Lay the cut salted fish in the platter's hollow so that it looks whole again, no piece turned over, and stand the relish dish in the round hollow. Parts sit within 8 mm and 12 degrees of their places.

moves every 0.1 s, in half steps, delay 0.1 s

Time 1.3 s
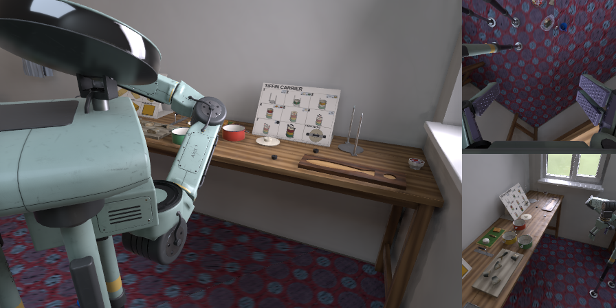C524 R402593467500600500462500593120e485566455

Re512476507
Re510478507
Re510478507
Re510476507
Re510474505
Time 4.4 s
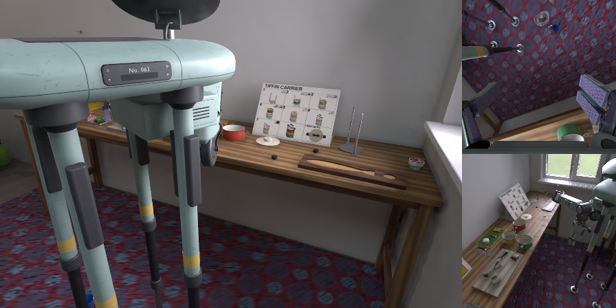C524 R393592514500600500430500572120e477552540

B558537559
B557536559
B554534556
B552533553
B549530549
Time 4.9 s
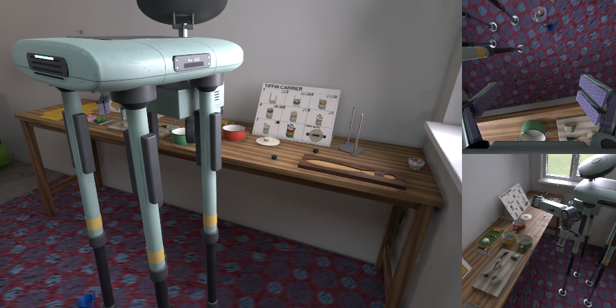C524 R380592538500600500416500555120e456552581

B544527544
B539523539
B533519533
B526516527
B520512520
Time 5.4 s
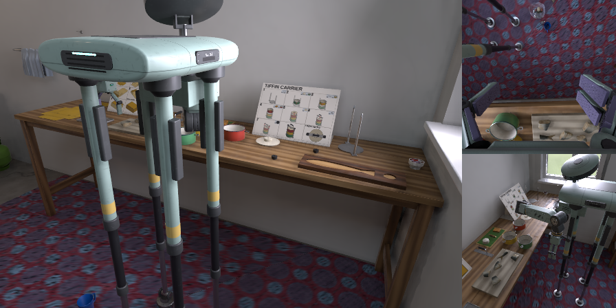C524 R368592552500600500410500543120e438552606

B514508514
B506503506
hold
hold
hold
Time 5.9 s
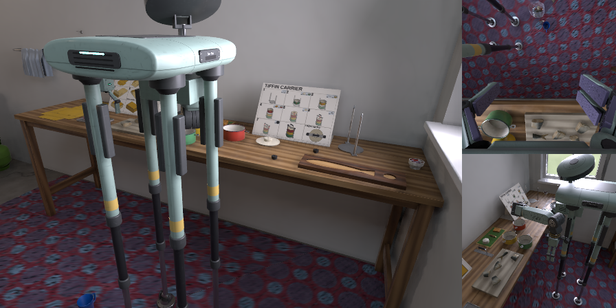C524 R366592554500600500408500540120e434552610

hold
R500502508500504500500
R503504518500506500500
R506508534500512500500
R506512548500518500500
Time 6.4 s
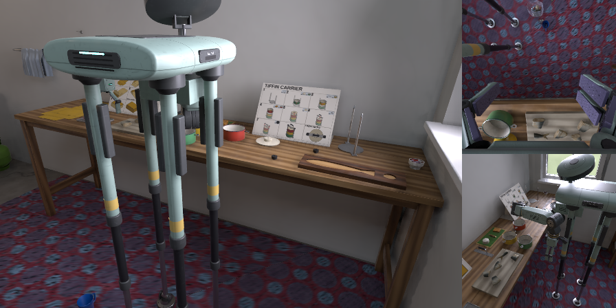C524 R367593558500600500411500545120e437553611

R509516566500524500500
R510518580500528500500
R511520588500532500500
R511520590500534500500
R513522591502534500500
